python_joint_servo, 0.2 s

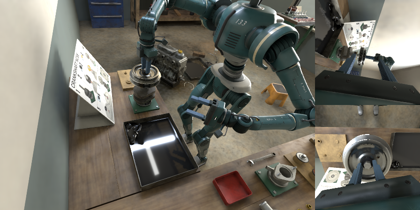R joints 104 7 -110 68 110 -79 43, 531 -10 238, 0 1 -100, -24 97 1, 30. L joints -30 50 12 118 -36 29 -8, 415 266 222, 73 -68 0, -3 -2 100, 66. Torso joints 453. Base. Camera 766 667 699, -31 -64 -70, -93 34 11
right.servo_j([1.814, 0.122, -1.918, 1.185, 1.925, -1.374, 0.747])
right.gripper.move(0.030)
left.servo_j([-0.520, 0.874, 0.202, 2.067, -0.631, 0.499, -0.135])
left.gripper.move(0.066)
torso.move(0.453)
base.move(0.000, 0.000, 0.000)

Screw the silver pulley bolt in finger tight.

right.servo_j([1.787, 0.127, -1.874, 1.179, 1.885, -1.404, 0.239])
